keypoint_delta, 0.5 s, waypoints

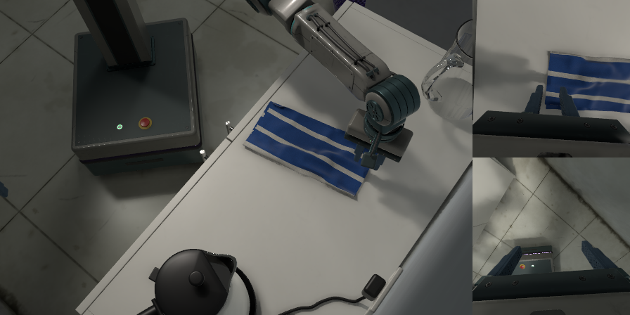R -701 1089 430, 0 100 0, -99 0 -11, 110. L 176 987 439, -7 100 -6, -87 -3 49, 30. Camera 1839, -8 91 42, 100 9 0

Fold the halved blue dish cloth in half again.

R500500500500500500500500500 L506540497489496505489501505
